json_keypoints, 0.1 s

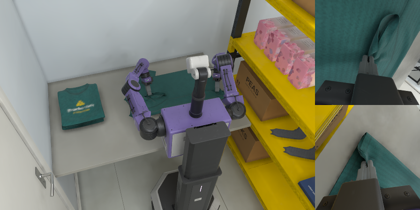R 459 -347 29, -55 13 -82, -62 60 51, 3. L 549 136 28, -50 -8 -86, -85 -14 51, 3. Base. Camera -780 417 1423, 64 -17 -75, -25 -97 0
{"right": {"points": [524.9, -362.8, 128.2, 465.8, -354.0, 23.5, 451.5, -340.1, 35.3]}, "left": {"points": [609.1, 146.1, 131.3, 539.0, 134.7, 34.0, 558.3, 137.9, 22.4]}, "base": [0.0, 0.0, 0.000]}

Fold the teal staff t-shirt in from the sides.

{"right": {"points": [526.0, -362.9, 129.1, 467.6, -353.8, 24.2, 454.4, -341.1, 34.8]}, "left": {"points": [609.8, 146.6, 132.1, 542.0, 135.3, 33.2, 559.6, 138.2, 22.9]}, "base": [0.1, 0.0, 0.000]}
